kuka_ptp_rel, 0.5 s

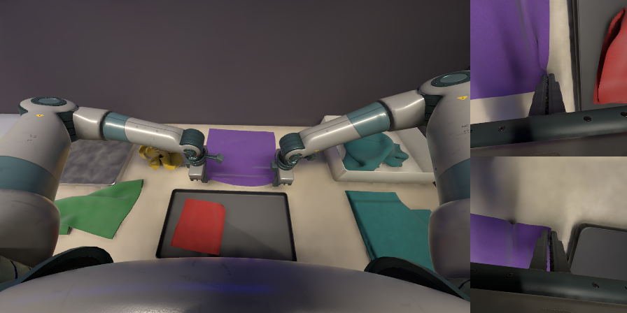R joints 88 33 -125 123 -115 61 7, 450 -164 13, 2 0 -100, -100 1 -2, 6. L joints 76 36 -109 121 64 -74 1, 456 145 13, 2 0 -100, -100 1 -2, 2. Torso joints 764. Base. Camera 126 2 677, 57 2 -82, 3 -100 0

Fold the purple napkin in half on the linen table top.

R: PTP_REL {A1 5.51, A2 1.16, A3 2.37, A4 0.82, A5 8.50, A6 1.74, A7 -4.49}
R: GRIP(0.8)
L: PTP_REL {A1 5.43, A2 0.66, A3 2.00, A4 1.28, A5 7.48, A6 -1.87, A7 -1.71}
L: GRIP(0.2)
SET_torso({t1 -2.5})
